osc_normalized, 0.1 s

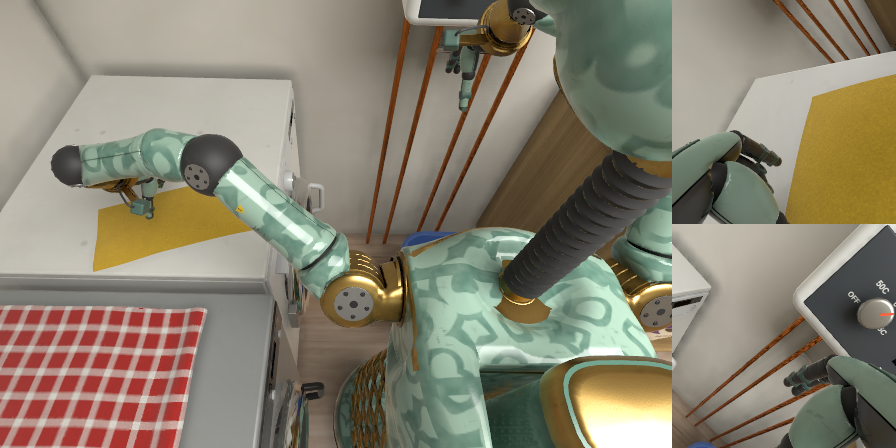R 395 18 1092, 0 0 -100, 100 0 0, 81, tips 13 -10 103, 18 89 104, 3 90 105. L 305 538 904, 3 10 -99, -94 33 0, 60, tips 13 11 103, 13 -88 104, 5 -36 62. Camera -115 217 1439, 56 -1 -83, 1 -100 2

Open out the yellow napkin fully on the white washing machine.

[0.000, 0.000, 0.000, 0.000, 0.000, 0.000, -1.00, 0.000, 0.000, 0.000, 0.000, 0.000, 0.000, 0.000, 0.000, 0.000, 0.045, -0.050, -0.033, 0.003, 0.002, -0.095, -0.50, 0.000, 0.000, 0.000, 0.000, 0.000, 0.000, 0.000, 0.000, 0.000]
